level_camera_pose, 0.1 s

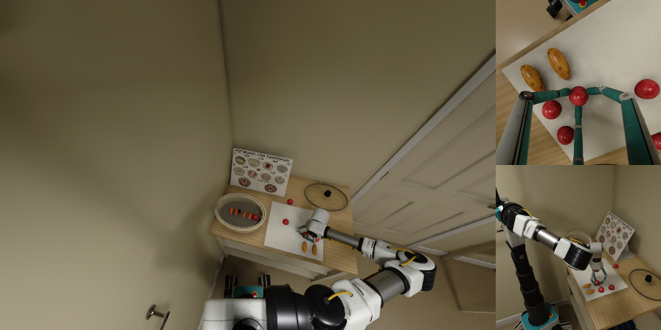R 361 1170 339, 0 100 0, -28 0 96, 35, tips 0 -23 199, 21 12 199, -21 12 199. Base. Camera 1194, 0 79 61, 100 1 0
R590793335500600500472500596035t500500500i500500500m500500500 B500500500

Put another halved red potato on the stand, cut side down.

R589788335500600500472500596020t500507499i491494498m509495498
